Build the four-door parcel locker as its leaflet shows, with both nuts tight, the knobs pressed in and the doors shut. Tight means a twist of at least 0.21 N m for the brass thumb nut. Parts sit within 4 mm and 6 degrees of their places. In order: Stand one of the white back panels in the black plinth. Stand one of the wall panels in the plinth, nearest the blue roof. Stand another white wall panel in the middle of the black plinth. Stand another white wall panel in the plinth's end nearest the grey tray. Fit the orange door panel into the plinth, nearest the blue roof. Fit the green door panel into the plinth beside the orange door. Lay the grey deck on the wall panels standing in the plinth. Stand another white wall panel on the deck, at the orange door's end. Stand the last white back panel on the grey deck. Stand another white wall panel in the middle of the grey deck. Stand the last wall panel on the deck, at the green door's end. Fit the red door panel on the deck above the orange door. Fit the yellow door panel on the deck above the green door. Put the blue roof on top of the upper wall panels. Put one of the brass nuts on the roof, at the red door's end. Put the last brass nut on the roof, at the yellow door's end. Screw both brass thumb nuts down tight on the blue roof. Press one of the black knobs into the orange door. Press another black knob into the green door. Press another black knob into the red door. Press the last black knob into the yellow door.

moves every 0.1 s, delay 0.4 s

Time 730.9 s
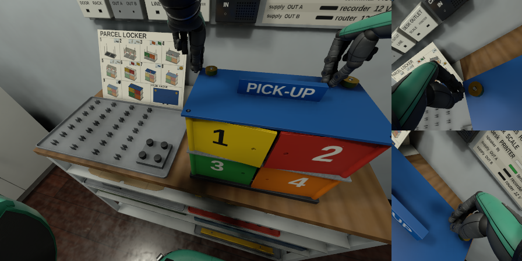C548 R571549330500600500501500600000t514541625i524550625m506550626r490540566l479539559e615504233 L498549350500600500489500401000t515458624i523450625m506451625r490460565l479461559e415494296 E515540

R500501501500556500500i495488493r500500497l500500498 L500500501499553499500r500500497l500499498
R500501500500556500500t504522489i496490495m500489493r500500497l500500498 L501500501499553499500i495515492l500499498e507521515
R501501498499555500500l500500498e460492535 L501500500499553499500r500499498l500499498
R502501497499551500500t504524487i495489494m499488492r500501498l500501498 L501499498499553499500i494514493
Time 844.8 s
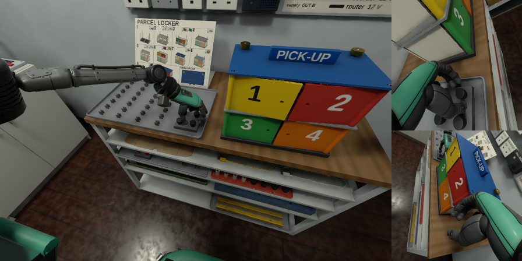C548 R622550298500600501430499572024t515527625i524567626m506567625r490541566l479539560e624528205 L493609363500600500401500483038t515480624i524427625m507427625r490460567l479461560e411534307 E515540

Lt500495500i500504500m500505500
hold
Lt500495500i500504500m500505500
Lt500496500i500504500m500505500
Lt500496500i500504500m500505500
Lt500496500i500504500m500505500
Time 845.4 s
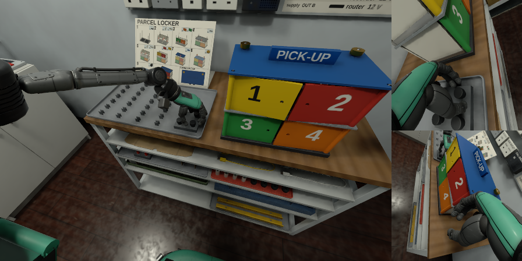C548 R622550298500600501430499572024t515527625i524567626m506567625r490541566l479539560e624528205 L493611363500600500401500483036t515479624i524427625m507428625r490460567l479461560e411535308 E515540

Lt500496500i500504500m500505500
Lt500496500i500504500m500505500
Lt500501500i500504500m500499500
Li500504500
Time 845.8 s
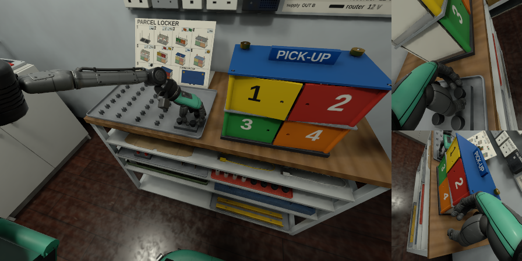C548 R622550298500600501430499572024t515527625i524567626m506567625r490541566l479539560e624528205 L493611363500600500401500483024t515473624i524433625m507435625r490460567l479461560e411535308 E515540

L500500500i500505500m500499499
Lt500494499i500501500m500503499r500500499
Lt501487497i499502499m499506498r500500497l500500498
L500496500l500500497
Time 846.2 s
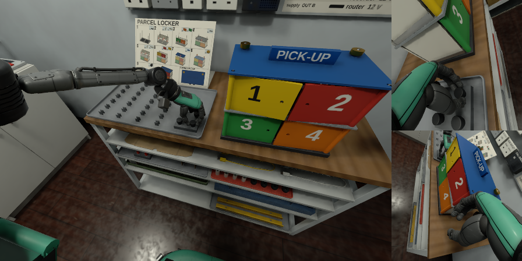C548 R622550298500600501430499572024t515527625i524567626m506567625r490541566l479539560e624528205 L493611363500600500401500483019t515472625i524438625m507438626r490460567l479461560e411535308 E515540

L500489499i499504498r500500497l501500497
L500481500502501500500t501489497i499506498m500506498r500500497l501500497
L500477500505503502500t501487496i499507497m500507497r500500497
L501476498508506504500i499507498r500500497l500500498
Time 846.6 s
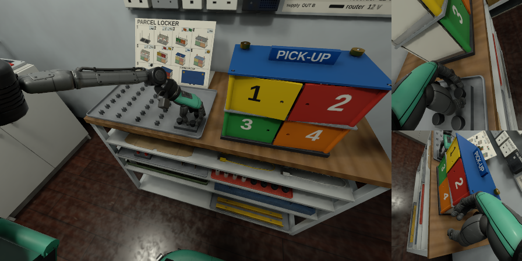C548 R622550298500600501430499572024t515527625i524567626m506567625r490541566l479539560e624528205 L493611363500600500401500483017t515471624i524439626m506438625r490460566l479461559e411535308 E515540

L503478493510508506500r500500497l500500498e498482498
L506483484512510507500l500500498e496480496
L509487475514511507500t501486496m500507497r500499497l500499498
L511492468514511507500t501484495i498508497m500508497
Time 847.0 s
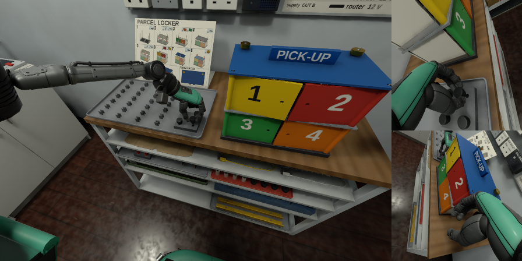C548 R622550298500600501430499572024t515527625i524567626m506567625r490541566l479539560e624528205 L493604363499600503401499485016t515470624i524439625m506438625r490460562l479461556e410533307 E515540

L511494467514510507500t501482494i498509497m500509496l500499499
L511495468514511507500t501481494m500510496r500499499l500499499
L512495468514511508500
L513496468513511508500r499499499l500499499e506487501
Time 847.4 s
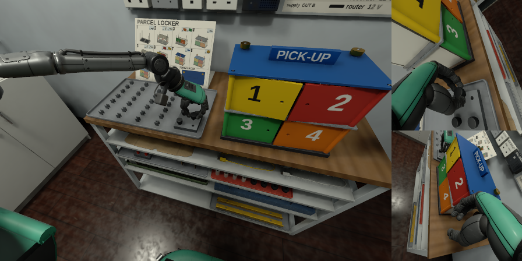C548 R622550298499600501430499572024t515527625i524567626m506567625r490541566l479539560e624528205 L495597357492598520400492497016t515469624i524439625m506439625r490460559l479461553e408525305 E515540

L513496469513511508500e511487503
L514497472514511507500t501484495i499508497m499508497r499499499l500499499e515489505
L516499475514511507500t501486496i499507498r500498499
L519498478514511507500t501487496i499506498m499507497
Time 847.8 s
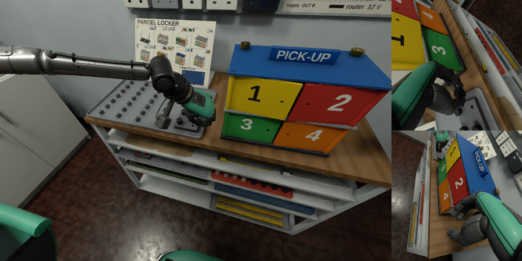C548 R622550298500600501430499572024t515527625i524567626m506567625r490541566l479539560e624528205 L499595345487590541402481510015t515469624i524439625m507439625r490459557l478459552e407520304 E515540

L521501479514510508500
L523502481514510508500
L525502483514511507500
L526503485514511507500e540494510
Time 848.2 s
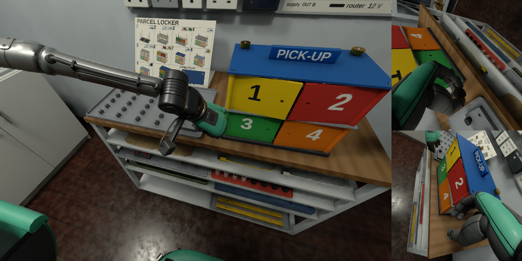C548 R622550297500600501430499572024t515527625i524567626m506567625r490541566l479539560e624528205 L505593334486579560407468519015t515469624i524439625m506439625r490458556l478458551e412515305 E515540

L528505487514511507500
L529506490515511507500
L530506490514511507500
L529506490514511507500t501485496i498507498m500508497
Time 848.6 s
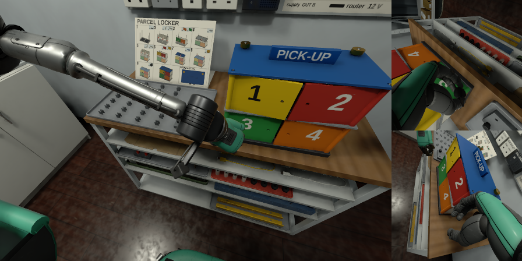C548 R622550298500600501430499572024t515527625i524567626m506567625r490541566l479539560e624528205 L514593327488564576415454525015t515469624i524439625m506439625r490457556l478458550e425514310 E515540

L530506490514511507500t501486496
L530507490515511508500t501484495i499508497e541514499
L531506491515511508500t500486496i499507498e534524500
L530507492514511507500t501484495i499508497e526532501
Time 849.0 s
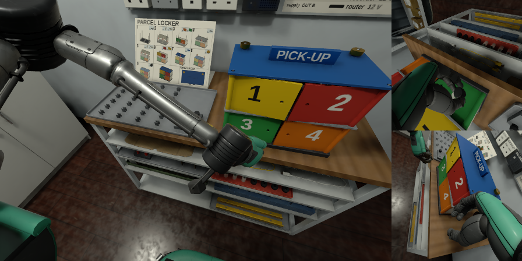C548 R622550298500600501430499572024t515527625i524567626m506567625r490541566l479539560e624528205 L526595323495546589424441527015t515469624i524439625m506439625r490457556l478458550e444514313 E515540

L528507492514511507500t501482494i498509497m500509496e521534500
L527507493514512507500t501481494m500510496e519531498
L527506495514512507500e520525495
L527507499512510506500e519522494
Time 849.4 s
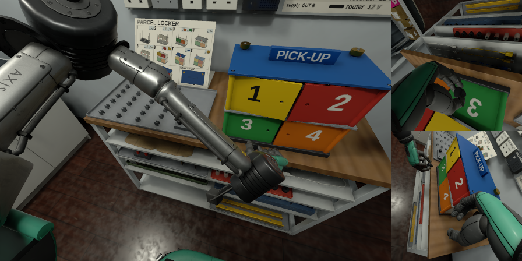C548 R622550298500600501430499572024t515527625i524567626m506567625r490541566l479539560e624528205 L539597320505527596435428524015t515469624i524440625m506439625r490457556l478458550e461519313 E515540

L528506504510508505500e516521494
L527504509507505503500e511521495
L526503513e506522496
L522502514500501500500e503519497
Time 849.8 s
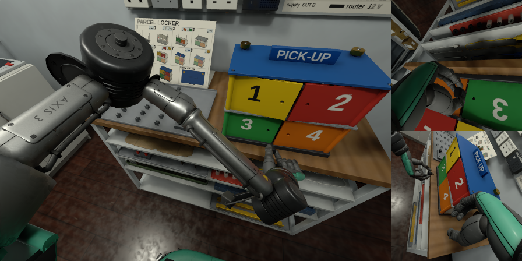C548 R622550298500600501430499572024t515527625i524567626m506567625r490541566l479539560e624528205 L551599317519509598446418518015t515469624i523440625m506439625r490457556l478458550e469531312 E515540

L515502513e501515498
L508501509e499509499
Lt501485495i499508497m500509496
Lt501488497i499506498m500507497
